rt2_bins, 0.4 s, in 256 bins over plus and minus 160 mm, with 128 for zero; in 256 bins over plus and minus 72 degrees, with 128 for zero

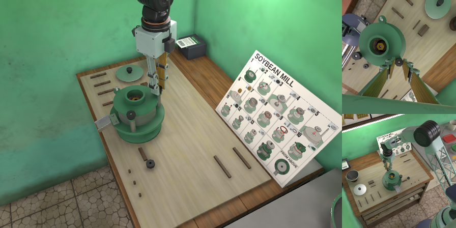R 761 250 192, 0 0 -100, 86 51 -1, 29. Base. Camera 463 -462 835, 31 62 -72, 90 -44 0

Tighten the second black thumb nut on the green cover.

0 128 128 128 129 128 67 233 128 128 128
